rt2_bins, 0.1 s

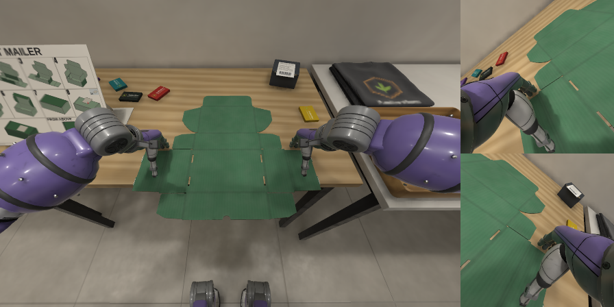R 467 -215 818, -14 -1 -99, 99 1 -14, 96, tips 15 -12 123, 21 106 124, 4 105 126, -13 107 122. L 465 221 816, -13 0 -99, -99 0 13, 96, tips 15 12 123, 21 -106 124, 4 -104 126, -13 -107 122. Base. Head 0 55. Camera 171 0 1260, 57 0 -82, 0 -100 0

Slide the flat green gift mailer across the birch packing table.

0 127 128 136 128 128 128 0 128 128 128 128 128 128 128 129 127 128 128 128 126 128 136 128 128 128 0 128 128 128 128 128 128 128 127 127 128 128 128 128 128 128 128 128
